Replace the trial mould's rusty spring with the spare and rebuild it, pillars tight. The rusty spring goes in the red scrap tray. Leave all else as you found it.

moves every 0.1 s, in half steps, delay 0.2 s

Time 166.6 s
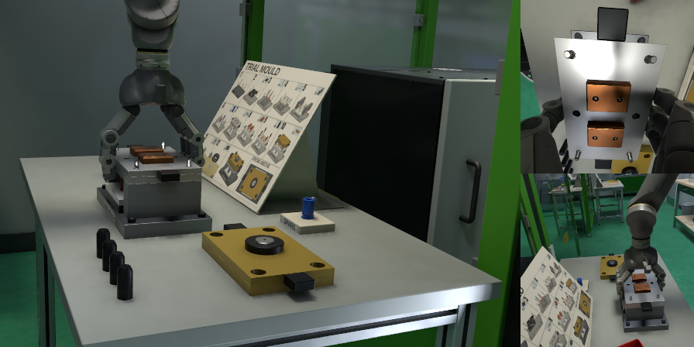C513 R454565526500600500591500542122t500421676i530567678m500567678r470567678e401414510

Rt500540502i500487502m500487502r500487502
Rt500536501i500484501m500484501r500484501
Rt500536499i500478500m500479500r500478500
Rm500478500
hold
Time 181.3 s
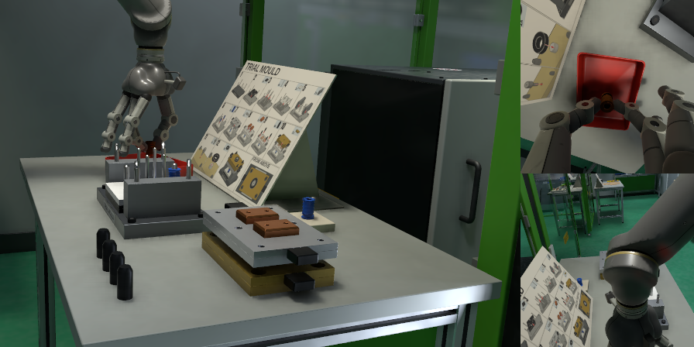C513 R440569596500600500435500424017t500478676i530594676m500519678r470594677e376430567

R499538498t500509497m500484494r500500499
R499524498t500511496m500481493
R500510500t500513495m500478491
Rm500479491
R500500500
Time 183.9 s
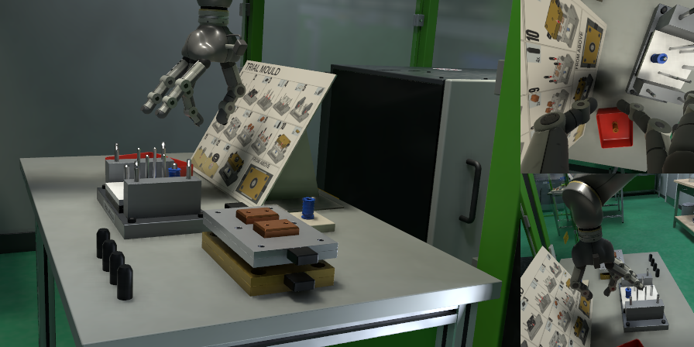C513 R481543561500600500416500446033t500471676i530624657m500527679r470624657e396428549

R590476423499526498500
R590486423501524497500
R590498423501520497500
R588518424500516500500
R584538428500512500500
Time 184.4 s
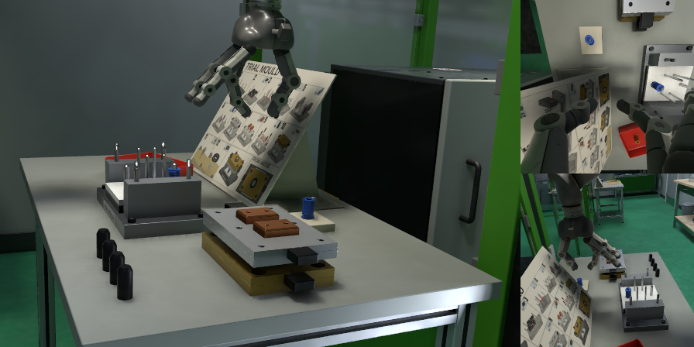C513 R508537538500600500404499471033t500471676i530625657m500527679r470624657e413441539

R572566440501508497500
R554586454503506496500
R535590472501504497500
R519582485
R507560496
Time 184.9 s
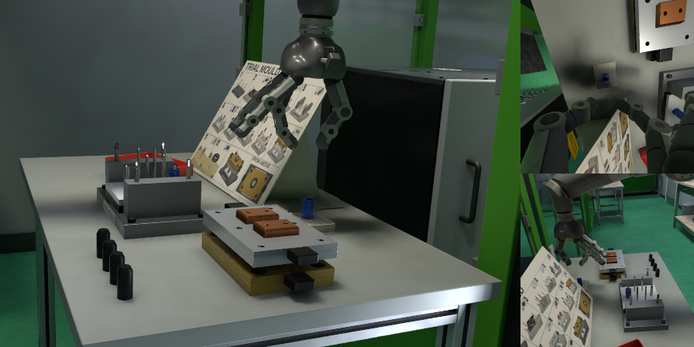C513 R525555522498600500402498479033t500471676i530625657m500527679r470624657e430465526

R503536501
R501516502
hold
hold
hold
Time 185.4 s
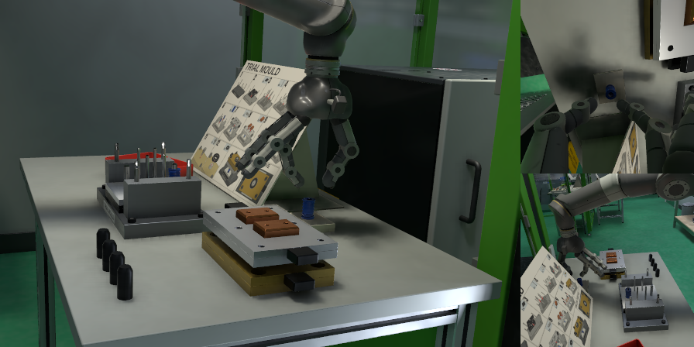C513 R526565522499600500402499479033t500471676i530625657m500527679r470624657e431470525

hold
R493512495
R488526491
R492534493
R499536498
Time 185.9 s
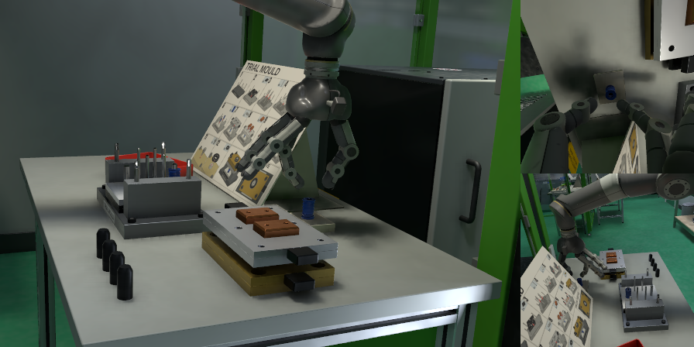C513 R525568521500600500402500479033t500471676i530625657m500527679r470624657e431470526

R500532500
R499524498
R499510498
R500504500
hold
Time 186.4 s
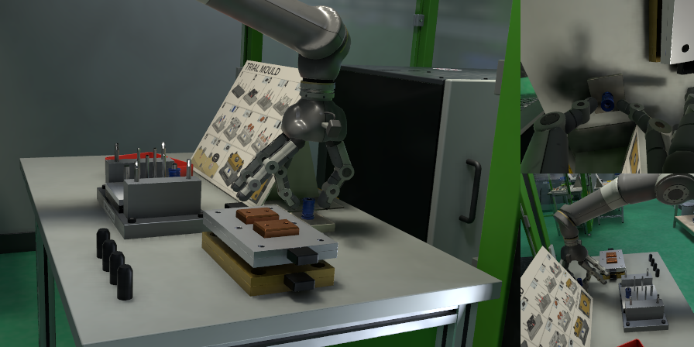C513 R524575520500600500402500479033t500471676i530625657m500527679r470624657e431474526

hold
hold
Rt500505500m500494500
hold
Rt500505500m500494500
Rt500505500m500494500
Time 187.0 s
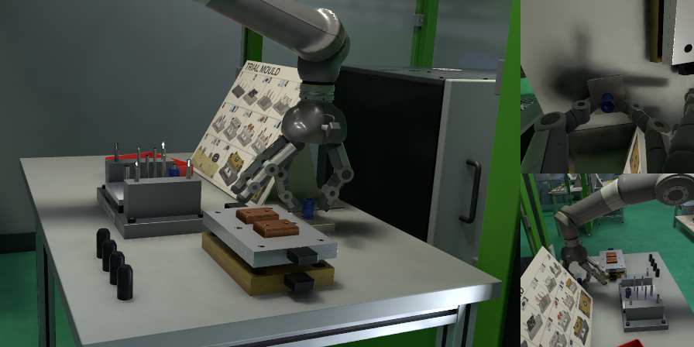C513 R525575520500600500402500479026t500474676i530625657m500523679r470624657e431474526

Rt500505500m500494500
Rt500505500m500499499
R500500500500498500500t500503499m500493497
R500496500t500510496i500495505m500482493r500496504
R500482500t500516493i500493506m500472487r500493506
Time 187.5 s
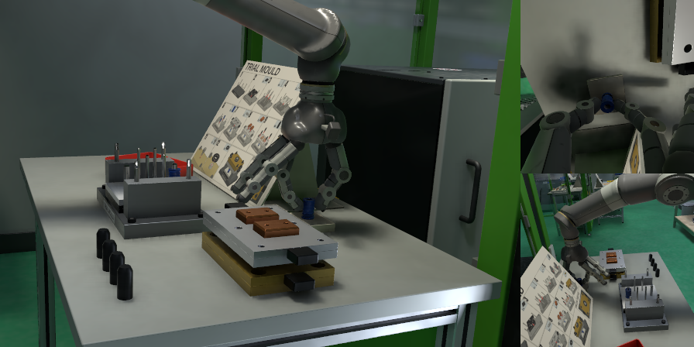C513 R525575520500600500402500478018t500478676i530624657m500519678r470624657e431474526

R500466500500502500500t500518492i500493506m500470486r500493506
R496442500t500518492i500492506m500470486r500492506
R487426501i500492506r500492506
R459426500500498500500i500492506r500492506
R432436501i500492505r500492505e451392527
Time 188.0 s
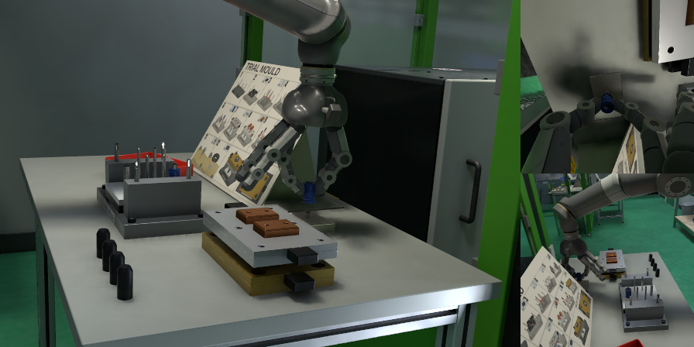C513 R522561520500600500402500479015t500480675i530613666m500518678r470613666e429465527

R412448503500496500500i500492505r500492505e440390529
R402462502498494501500i500493504r500492505
R396472503499492503500i500493504r500492505
R389476502499490503500
R385478500499488503500i500495502
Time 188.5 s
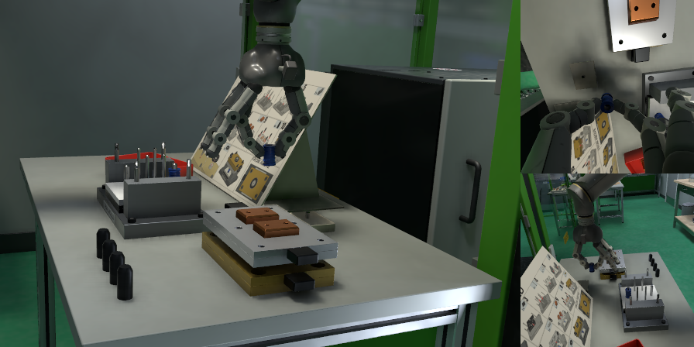C513 R497550521501600501404501473015t500480675i530602673m500518678r470601674e412436535

R385478502499488503500
R387480503499488503500i500497501
R386480501497488504500i500496501
R385484500497490504500
R386492501499492503500
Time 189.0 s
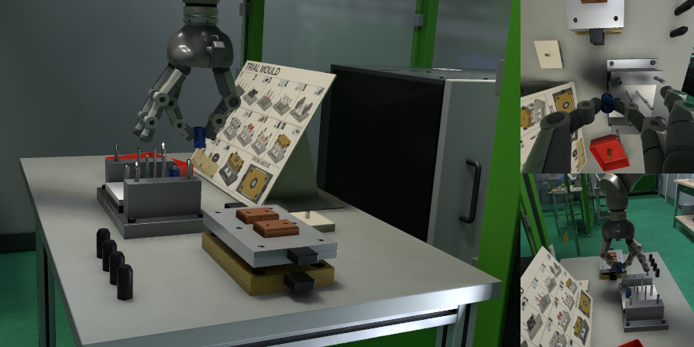C513 R465544521501600500407501462015t500480675i530595676m500518678r470599675e391415535

R398510502
R416530501499498503500
R447540500499498503500
R478540501e517508502
R496528500
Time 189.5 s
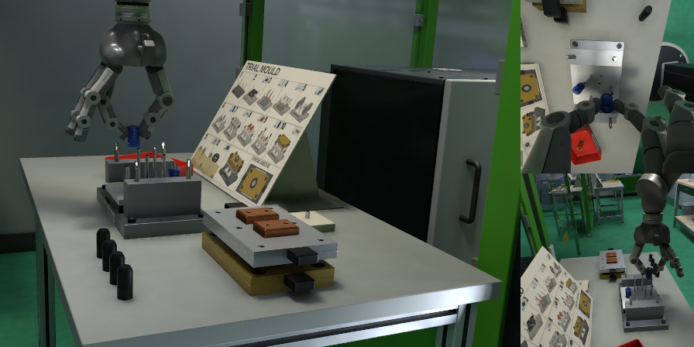C513 R443550522501600500409501459015t500480675i530594676m500518678r470599675e378406532

hold
hold
hold
R500500500
hold
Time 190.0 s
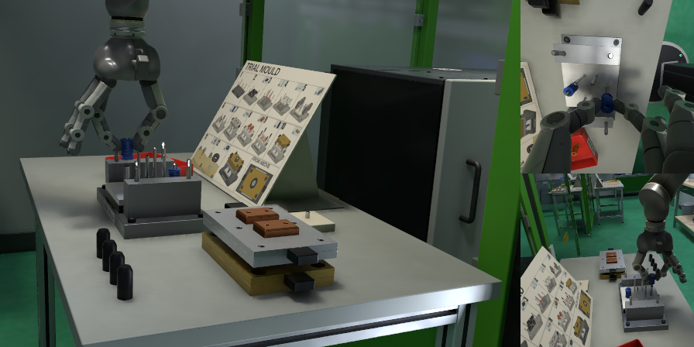C513 R443552522500600500409500459015t500480675i530594676m500518678r470599675e381408532

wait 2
R499506498
R497514499
R497518499
R500520500
R500524500
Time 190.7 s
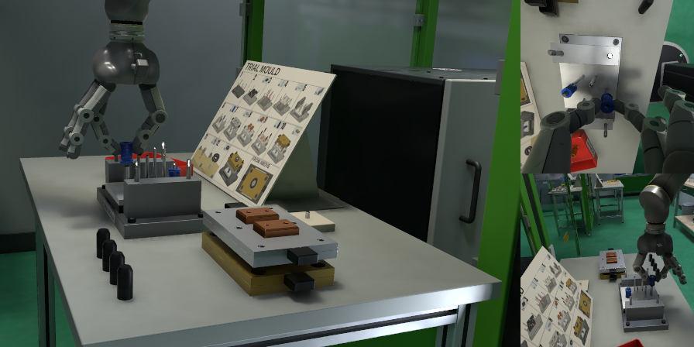C513 R443556522500600500409500459015t500480675i530594676m500518678r470599675e382409533

R500528500
R500534500
R499536498
R500530500
R499522498
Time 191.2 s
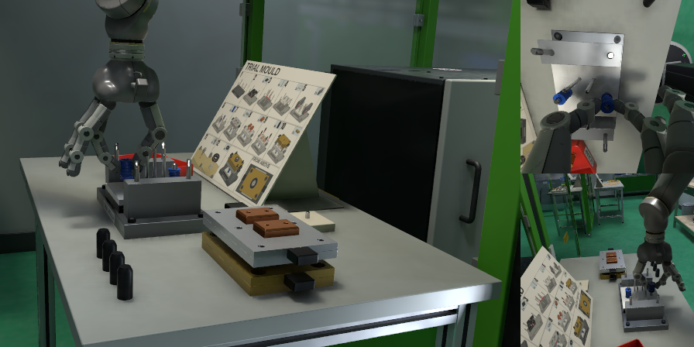C513 R443565522500600500409500459015t500480675i530594676m500518678r470599675e388413534

R499510498
hold
R500500500
hold
hold
hold
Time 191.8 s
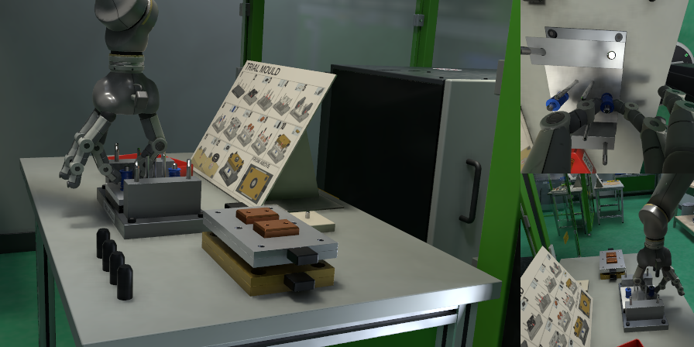C513 R443567522500600500409500459015t500479675i530594676m500518678r470599675e391415535

Rt500509497m500485495
Rt500501500m500499500
Rt500498500m500501500
R499498498t500497500m500502500
R499488498t500497499m500503499
R500474500t500494499i500509496m500507499r500507496
R498460501t500494500i500519490r500514491
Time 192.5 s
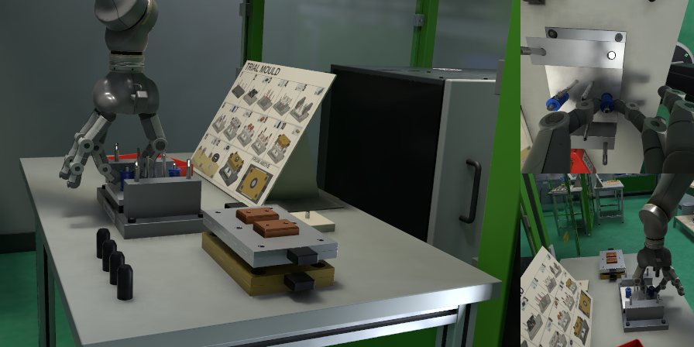C513 R443566521500600500409500459021t500476676i530594676m500520679r470599675e390414534

R500454500t500496500m500505500r500515491
R500458500t500498501i500519488r500515490
R500468500i500512491r500513490
R500484500i500509492r500507494
R500496500i500504496r500505496
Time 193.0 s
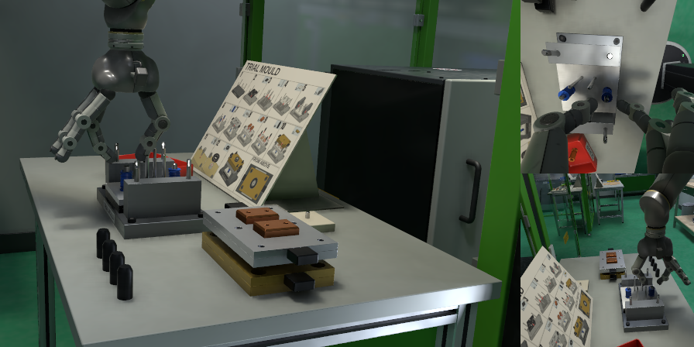C513 R443555521500600501409500459033t500471676i530620661m500527678r470619662e382409533

Ri500505496r500504496
Ri500508493
Ri500502498r500502498
Rt500491503i500496503m500509503r500496503
Rt500470507i500484512m500528506r500485512
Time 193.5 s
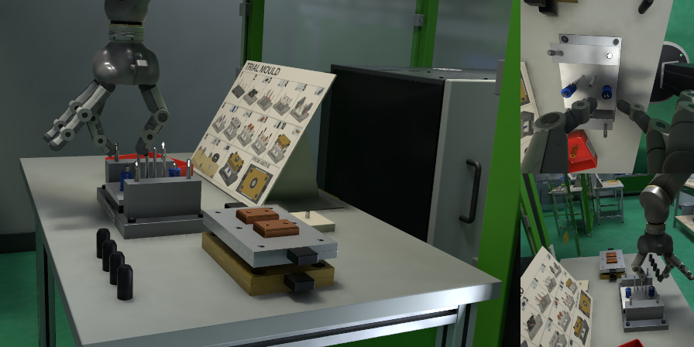C513 R443554521500600500409500459033t500471676i530623658m500527678r470624657e382408533

Rt500450503i500476515m500550503r500474517
Rt500446497i500474515m500551498r500472517
Rt500463494i500482509m500532495r500480510
Rm500518495
Rt500491496
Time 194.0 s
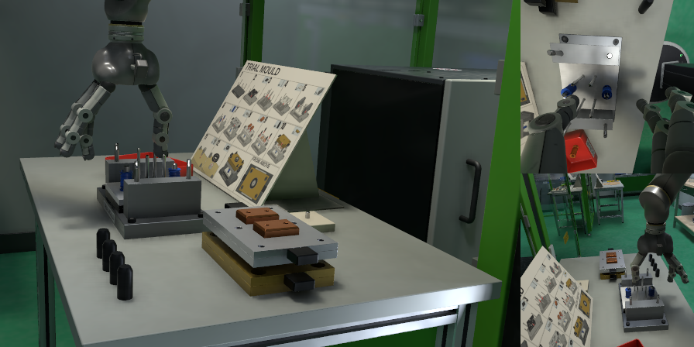C513 R443554521500600500409500459144t500416679i530594677m500583681r470595676e382408533

Rt500495498
R502498499500498500500t500501499i500495501m500497500r500495501
R513486490500492500500t500504500i500494501m500495500r500494501
R527474478500480500500t500504500i500495500r500495500
R545476461500450500500t500504499i500496499m500497499r500496499
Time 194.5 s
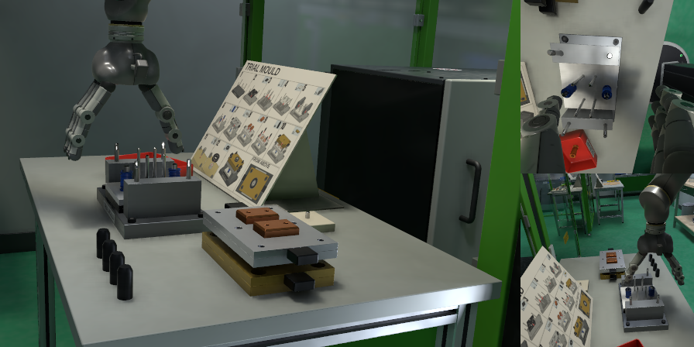C513 R443554521500600500409500458152t500410676i530588678m500588679r470588678e382408532

R560486448500422500500i500497499m500496499r500496499
R567496444500408500500t500500501i500501500m500499500r500499500
R566498445500404500500t500499500i500499500m500499500r500499500
R562498447500404500500t500504501i500497501m500497501r500497501
R563498449502402499500t500512503i500492502m500493502r500493502
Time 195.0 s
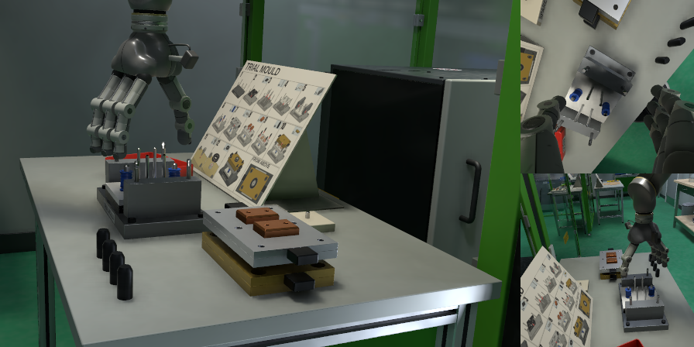C513 R458550509500600500452500412146t500414676i530584678m500583678r470582678e392410521

R562500447502402499500t500518504i500490502m500490502r500490502
R562498447501404497500t500501500i500500499m500500499r500500499e538518437
R562498447499404498500t500493497i500504498m500505498r500505498e536522437
R562498447499402498500e536526441
R562500447502404499500r500504500
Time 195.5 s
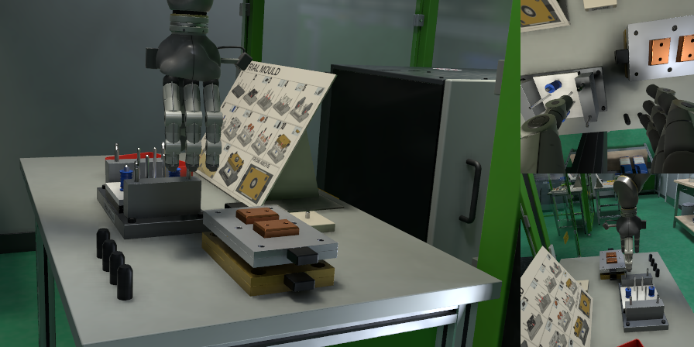C513 R475549494500600500543500410129t500424679i530577679m500576679r470576679e403416505

R562500447502406499500m500501500
R560502448500406500500i500501500
R560506451500406500500
R558512452501408497500
R554524454501418497500
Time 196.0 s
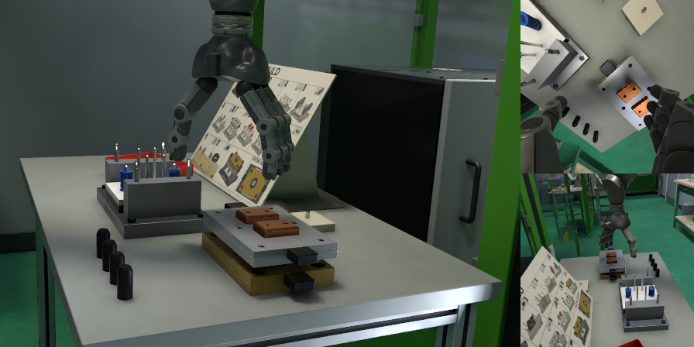C513 R492549480499600500598501481141t500417676i530581678m500581678r470582678e413426489

R548538459499432498500
R535544472499456498500
R516536487500482500500
R504520495
R501508502
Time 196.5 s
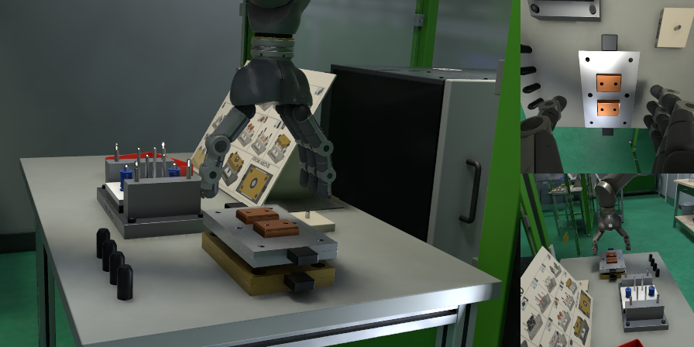C513 R505559469499600500591501542142t500416676i530582678m500581678r470582678e421439480

hold
hold
hold
hold
R500520500
R501540502
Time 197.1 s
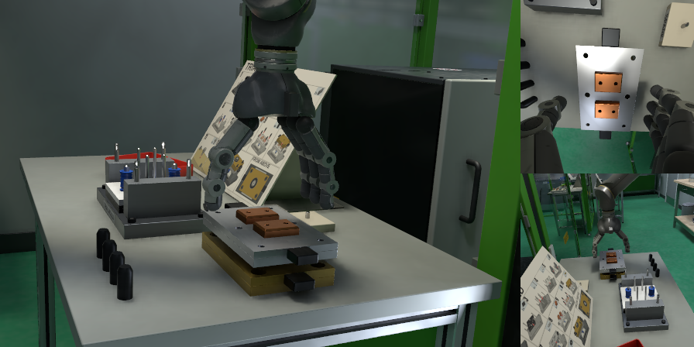C513 R505560469500600500591500541142t500416676i530582678m500581678r470582678e421440480

R501560502
R500566500
R500554500
R500534500
R500516500
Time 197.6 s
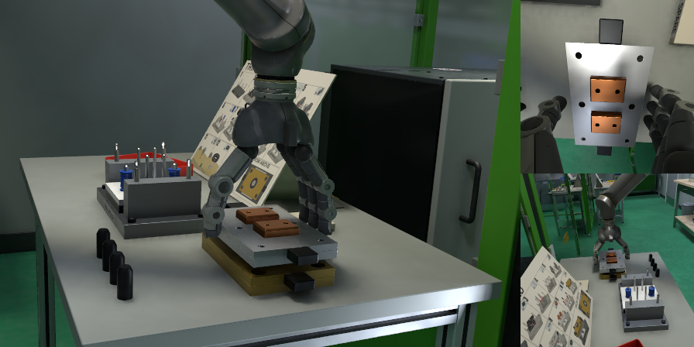C513 R505573469499600500591501541142t500416676i530582678m500581678r470582678e426448479

hold
hold
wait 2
Rt500509500i500491500m500491500r500493499
Rt500513500i500487500m500488500r500489499
Ri500487500m500488500r500489500
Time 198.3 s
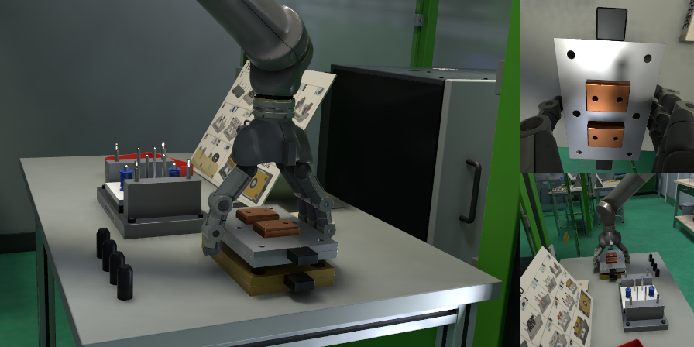C513 R505576469500600500591500541138t500418676i530580678m500579678r470580678e426449479

Rt500507500i500487500m500488500r500488500
Rt500493500i500499500m500499500r500487500
Rt500501502i500497501m500497501r500498501
Rt500518503i500491501m500492501r500494501
Rt500535503i500484502m500483502r500489502
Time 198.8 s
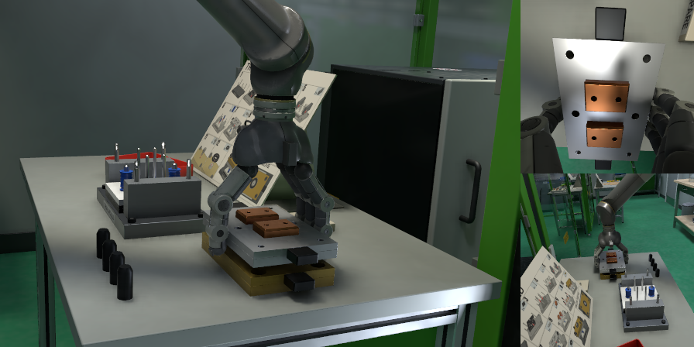C513 R506577470499600500591500542124t500421676i530569678m500569678r470568678e426449479

R497494499t500536501i500482501m500481501r500483501
R500484500t500536500i500477501m500476501r500479501
R501470502i500476500m500475500r500478500
R501456502
R495434507m500477500r500477500
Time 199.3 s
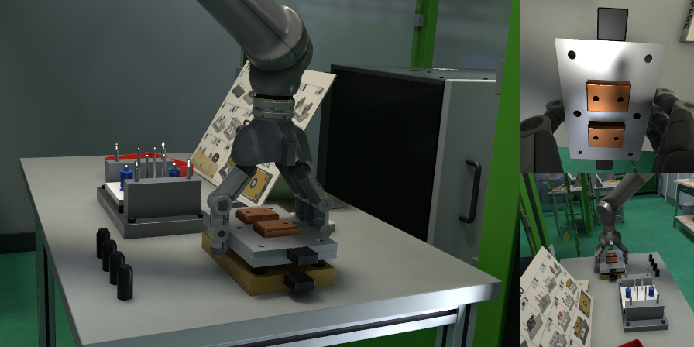C513 R505576470499600500591501541118t500428677i530569678m500569678r470569678e426448479

R484404516
R469402535
R451414555499500498500
R434436571
R430448576
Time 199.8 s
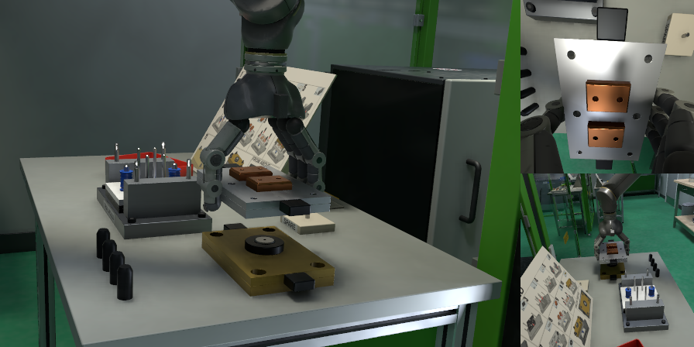C513 R498558477500600500591500541118t500427676i530568678m500568678r470568678e417432483

R426458578
R426466580
R426470580
R426472580
R426472580
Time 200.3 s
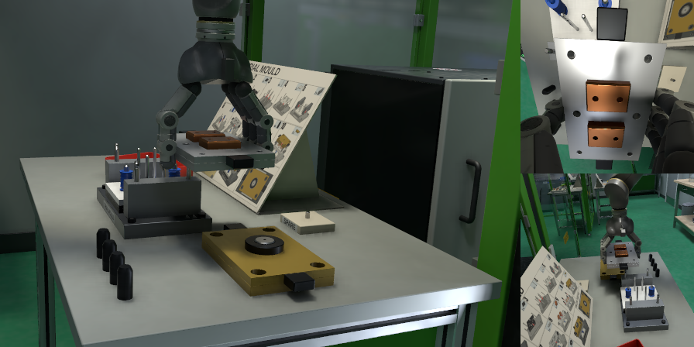C513 R477550501501600500591499541118t500427676i530568678m500568678r470568678e404416494

R426472580501502502500e457468526
R426478578
R430486571
R442498560
R462510542
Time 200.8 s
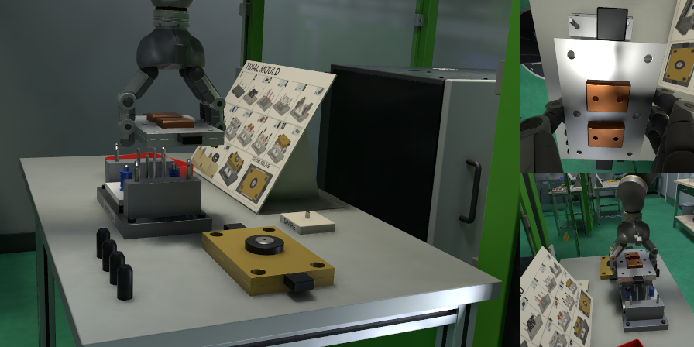C513 R457548522501600500591499541118t500427676i530568678m500568678r470568678e392407503

R479516521
R491514505
R497504499
hold
hold
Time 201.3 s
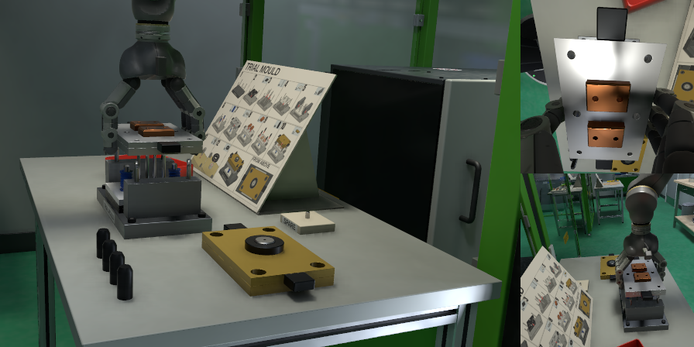C513 R453554526500600500591500540118t500427676i530568678m500568678r470568678e394408506

R500486500
hold
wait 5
R497484499
hold
hold
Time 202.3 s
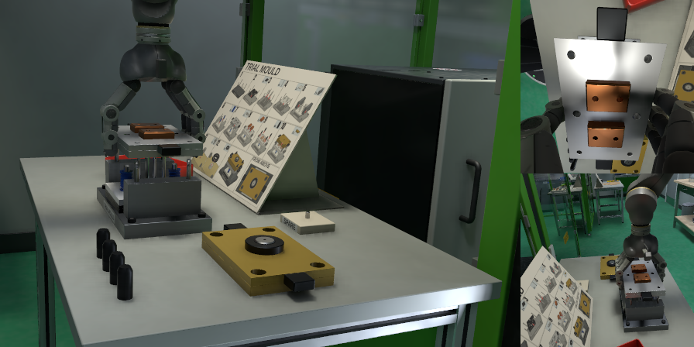C513 R453554526500600500591500541118t500427676i530568678m500568678r470568678e394408506

hold
R499492498
R497496499
R498498501
R500496500
R499498498
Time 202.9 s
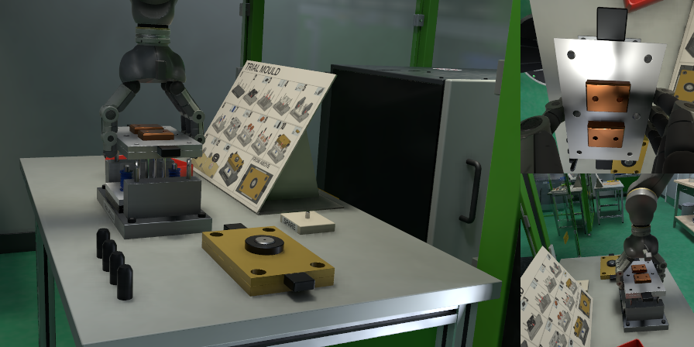C513 R453556526500600500591500541118t500427676i530568678m500568678r470568678e395409506

R497502499
hold
hold
hold
hold
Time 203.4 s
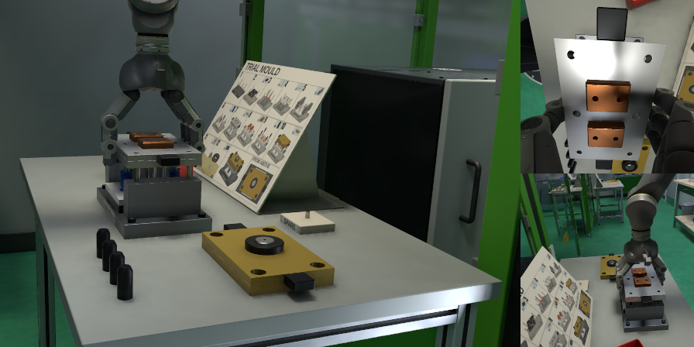C513 R453559526500600500591500541118t500427676i530568678m500568678r470568678e397410506

hold
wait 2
R499490498
R499496498
R498500501
R498500501
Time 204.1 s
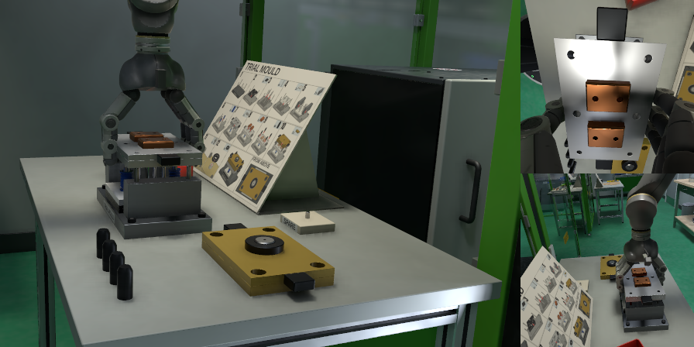C513 R453560526500600500591500541118t500427676i530568678m500568678r470568678e397411506

R497496499
hold
hold
hold
hold
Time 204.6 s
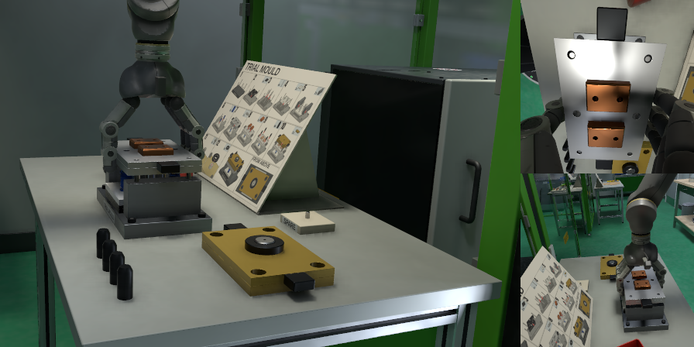C513 R453562526500600500591500541118t500427676i530568678m500568678r470568678e398412507

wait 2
R500490500
R500494500
R498498501
R498500501
R497500499
R499498498
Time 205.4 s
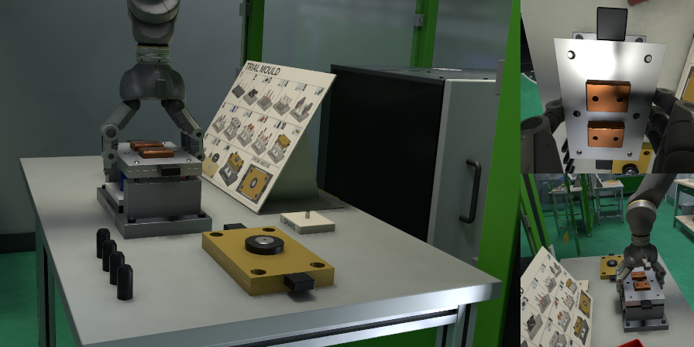C513 R453564526500600500591500541118t500427676i530568678m500568678r470568678e400413507

hold
hold
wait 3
R498502501t500533501i500484502m500480501r500485502
Rt500519504i500498501m500491503r500502502
Rt500494503i500528497m500504503r500524498
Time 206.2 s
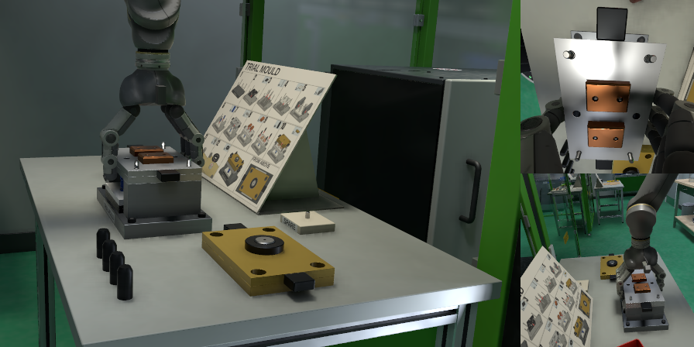C513 R453566526500600500591500541117t500427676i530568678m500568678r470568678e401414508

Rt500487502i500544487m500518501r500550483
Rt500483499i500549479m500515500r500541485
R500504500t500490499i500530483m500513498r500525486
Rt500495499i500515489m500507498r500512491
Rt500496499r500509492
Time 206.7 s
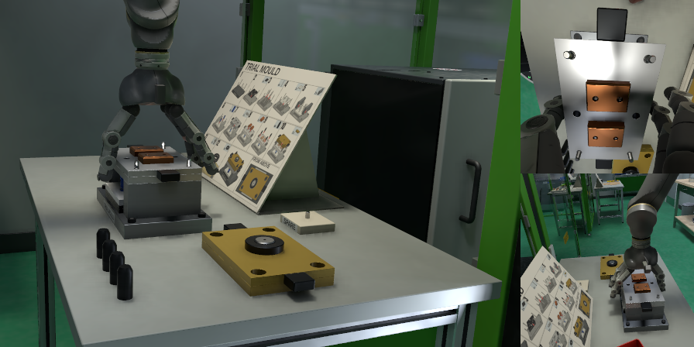C513 R453565526500600500591500541149t500413678i530616664m500585679r470614666e401414508

Rt500496499
R497490499t500506499m500491500
R497474499t500511499m500488500
R499448498t500510499m500488500
R499424494t500509499m500489500
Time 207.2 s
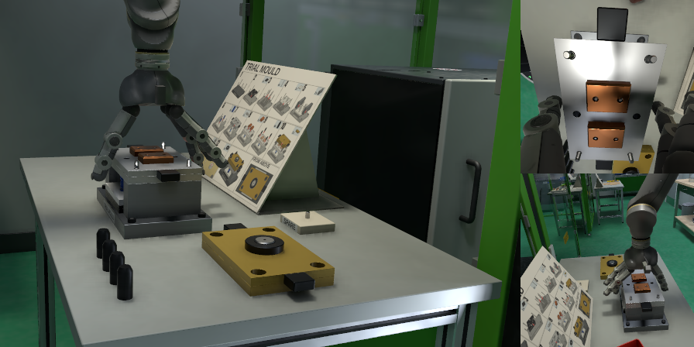C513 R453564526500600500591500541149t500412677i530625657m500584679r470624657e399413507

R497408479t500508500m500489500
R494402456t500507500m500489500
R491418430t500507500m500489500
R486448405499498503500t500507500m500489500
R484482390t500507500m500489500
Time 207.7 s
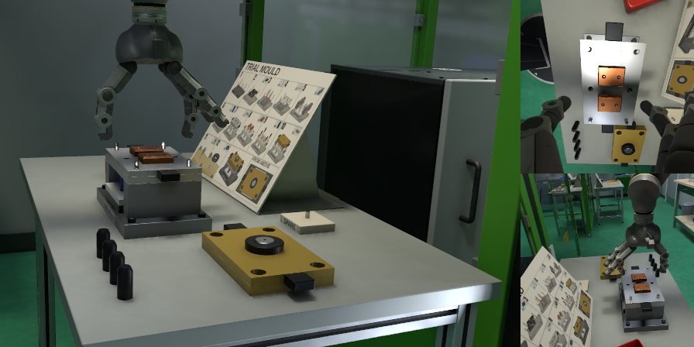C513 R452541519501600500591499541118t500426676i530625657m500567678r470625657e382401501

R483508383t500508500m500489500
R484528385500498500500t500509500m500488500
R484542390t500509500m500488500
R486558400t500509500m500488500
R488576413498500501500t500509500m500488500
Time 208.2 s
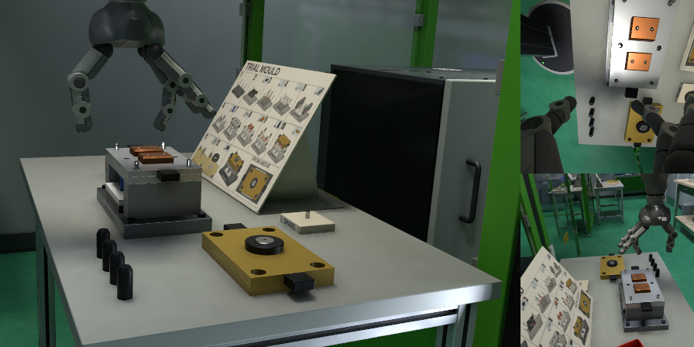C513 R448541489500600501591499542090t500436676i530625657m500549678r470625657e380401491

R492584436t500510500m500488500
R495582462t500509500m500488500
R496566481t500511500m500487500
R499544494t500511500m500494500
R500524500t500512500m500494500
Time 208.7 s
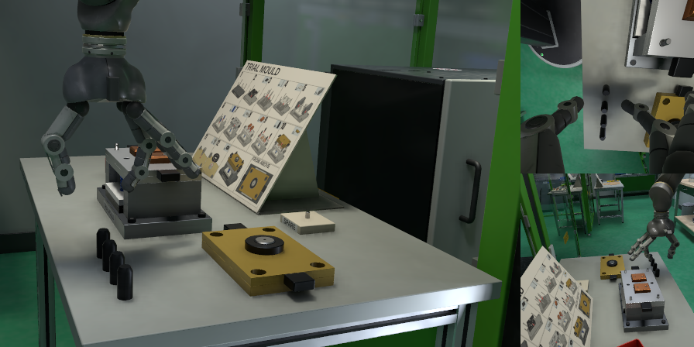C513 R445562471499600501590500543059t500449676i530625657m500531678r470625657e395410481

Rt500512499
Rt500513499
Rt500513500
Rt500503499i500500501m500495498r500500501
Rt500511497i500495504m500481493r500496504
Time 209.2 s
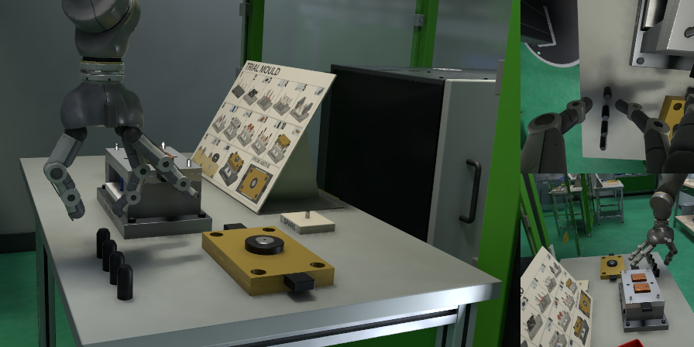C513 R445567470500600500590500543035t500466676i530625657m500524678r470625657e397412481

Rt500502500i500499500m500499500r500500501
R500500500t500510498i500498502m500491497r500497503
Rt500501501m500510503r500502498
Ri500504497m500508502r500501499
Ri500504496
